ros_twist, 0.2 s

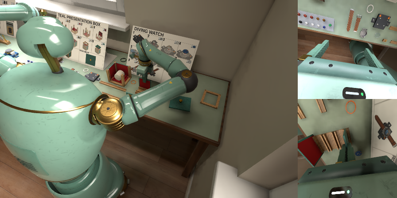R 526 -190 88, 0 0 -100, 100 2 0, 4. L 377 348 209, 0 0 -100, 0 -100 0, 110. Base. Camera -121 -505 749, 60 26 -76, 42 -91 2

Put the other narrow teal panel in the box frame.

right_twist: {linear: {x: 0.000, y: 0.000, z: 0.000}, angular: {x: 0.00, y: 0.00, z: 0.00}}
right_gripper: {position: 0.000}
left_twist: {linear: {x: 0.000, y: 0.000, z: 0.000}, angular: {x: 0.00, y: 0.00, z: 0.00}}
left_gripper: {position: 0.110}
cmd_vel: {linear: {x: 0.000, y: 0.000}, angular: {z: 0.00}}
